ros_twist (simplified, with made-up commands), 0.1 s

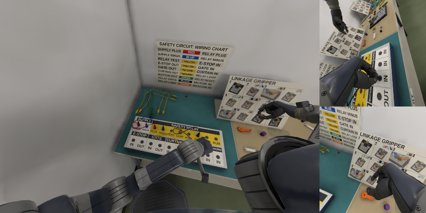R 349 -629 186, 16 39 -91, 92 -38 0, 12, tips 15 28 125, 15 66 125, 6 44 74, -10 40 66, -21 40 59. L 255 -260 77, 19 0 -98, -13 99 -3, 0, tips 14 -41 124, 23 -50 125, 5 -55 126, -10 -42 56, -22 -41 51. Base. Head -11 52. Camera 104 -16 708, 61 -12 -78, -19 -98 0

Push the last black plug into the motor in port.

right_twist: {linear: {x: 0.005, y: -0.005, z: -0.005}, angular: {x: 0.00, y: 0.00, z: 0.00}}
right_gripper: {position: 0.013}
right_thumb: {thumb_x: 0.000, thumb_y: 0.000, thumb_z: 0.000}
right_index: {index_x: 0.000, index_y: 0.000, index_z: 0.000}
right_middle: {middle_x: 0.000, middle_y: 0.000, middle_z: 0.000}
right_ring: {ring_x: 0.000, ring_y: 0.000, ring_z: 0.000}
right_little: {little_x: 0.000, little_y: 0.000, little_z: 0.000}
left_twist: {linear: {x: 0.011, y: -0.014, z: 0.078}, angular: {x: 0.00, y: 0.00, z: 0.00}}
left_gripper: {position: 0.000}
left_thumb: {thumb_x: -0.010, thumb_y: 0.080, thumb_z: 0.020}
left_index: {index_x: 0.014, index_y: -0.077, index_z: 0.008}
left_middle: {middle_x: 0.010, middle_y: -0.060, middle_z: 0.010}
left_ring: {ring_x: 0.001, ring_y: 0.013, ring_z: 0.021}
left_little: {little_x: -0.004, little_y: 0.010, little_z: 0.011}
cmd_vel: {linear: {x: 0.000, y: 0.000}, angular: {z: 0.00}}
head: {pan: 0.00, tilt: 0.00}
